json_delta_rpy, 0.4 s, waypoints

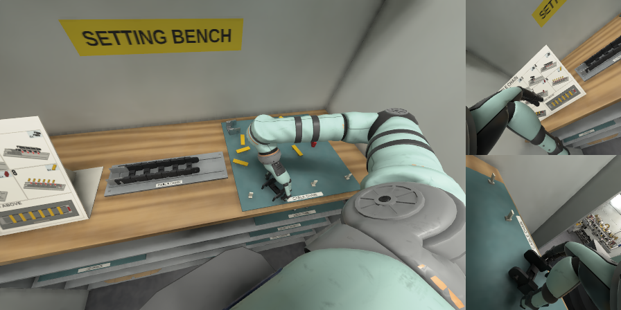R 269 -314 35, 0 0 -100, -99 -11 0, 70, tips 13 -2 104, 18 80 105, 4 81 105. L 322 340 265, -1 0 -100, -100 -1 1, 81, tips 13 10 103, 18 -89 104, 3 -90 105. Base. Head -29 47. Camera 106 -38 542, 53 -33 -78, -48 -87 4

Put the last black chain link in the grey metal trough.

{"right": {"position": {"x": 0.1, "y": 0.2, "z": -0.1}, "rotation": {"roll": 0.0, "pitch": -0.1, "yaw": 0.0}, "grip": 0.60, "thumb": {"thumb_x": 0.0, "thumb_y": 12.4, "thumb_z": 0.0}, "index": {"index_x": 0.0, "index_y": -11.0, "index_z": 0.0}, "middle": {"middle_x": 0.0, "middle_y": -11.4, "middle_z": 0.0}}, "left": {"position": {"x": 0.3, "y": 0.0, "z": 0.0}}}
